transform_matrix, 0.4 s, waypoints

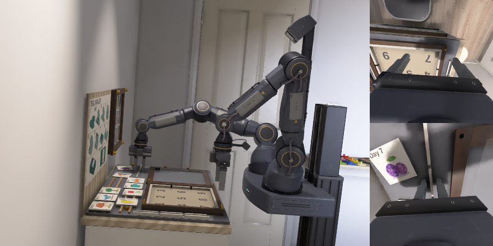R 670 -225 864, 0 1 -100, -100 0 0, 24. L 330 262 961, 0 0 -100, 0 100 0, 110. Base. Camera 521 1636 1332, -3 -99 -11, -100 2 8
right matrix: 0.005 -1.000 0.000 0.670 -1.000 -0.005 0.006 -0.225 -0.006 0.000 -1.000 0.864; gripper: 0.024
left matrix: -1.000 0.000 -0.002 0.330 0.000 1.000 0.000 0.262 0.002 0.000 -1.000 0.961; gripper: 0.110
base: 0.000 0.000 0.000

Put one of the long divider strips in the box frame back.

right matrix: -0.005 -1.000 -0.002 0.670 -1.000 0.005 0.000 -0.225 0.000 0.002 -1.000 0.865; gripper: 0.012
left matrix: -1.000 0.000 -0.001 0.331 0.000 1.000 0.000 0.263 0.001 0.000 -1.000 0.961
